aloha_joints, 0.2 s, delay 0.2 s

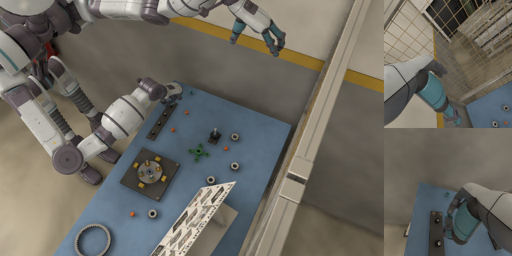R joints 82 18 -75 106 57 -64 11, 575 224 57, 0 2 -100, 31 95 2, 4, tips 24 39 133, 27 72 136, 9 55 79. L joints 127 8 -35 42 22 -100 15, 952 188 668, 7 17 -98, -98 -15 -10, 119, tips 21 14 152, 30 -130 154, 6 -130 154. Torso joints 483. Camera 1253 -597 1458, -31 45 -84, 83 56 -1
[2.211, 0.140, -0.610, 0.733, 0.378, -1.750, 0.264, 1.00, 0.021, 0.014, 0.152, 0.030, -0.130, 0.154, 0.006, -0.130, 0.154, 1.437, 0.309, -1.311, 1.852, 0.998, -1.120, 0.185, 0.03, 0.024, 0.039, 0.133, 0.027, 0.072, 0.136, 0.009, 0.055, 0.079, 0.483]

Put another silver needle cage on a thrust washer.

[2.212, 0.140, -0.610, 0.733, 0.378, -1.750, 0.264, 1.00, 0.021, 0.014, 0.152, 0.030, -0.130, 0.154, 0.006, -0.130, 0.154, 1.425, 0.501, -1.249, 1.938, 1.046, -1.114, 0.169, 0.00, 0.025, 0.044, 0.132, 0.028, 0.066, 0.133, 0.009, 0.055, 0.079, 0.483]
